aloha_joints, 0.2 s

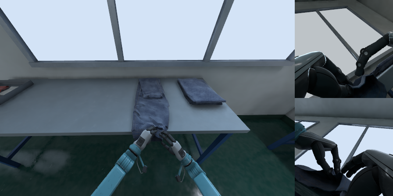R joints 1 10 -14 74 -27 56 37, 447 -88 -7, 69 67 -26, 20 16 97, 63, tips 15 9 125, 21 87 126, 4 88 125. L joints 6 5 -32 88 -18 17 23, 479 -43 24, 68 -56 -47, -38 27 -88, 0, tips 15 -39 125, 21 -50 126, 7 -50 126. Torso joints 286. Base. Head 0 40. Camera 162 0 551, 77 0 -64, 0 -100 0
[0.101, 0.081, -0.562, 1.539, -0.315, 0.289, 0.396, 0.00, 0.015, -0.039, 0.125, 0.021, -0.050, 0.126, 0.007, -0.050, 0.126, 0.026, 0.183, -0.241, 1.290, -0.467, 0.984, 0.647, 0.66, 0.015, 0.009, 0.125, 0.021, 0.087, 0.126, 0.004, 0.088, 0.125, 0.286, 0.000, 0.000, 0.000, 0.000, 0.699]

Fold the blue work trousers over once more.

[0.100, 0.075, -0.558, 1.518, -0.315, 0.307, 0.391, 0.00, 0.018, -0.072, 0.110, 0.019, -0.029, 0.116, 0.005, -0.039, 0.120, 0.070, 0.167, -0.246, 1.195, -0.459, 1.028, 0.622, 0.52, 0.015, 0.021, 0.124, 0.021, 0.079, 0.126, 0.004, 0.082, 0.125, 0.287, 0.000, 0.000, 0.000, 0.000, 0.699]
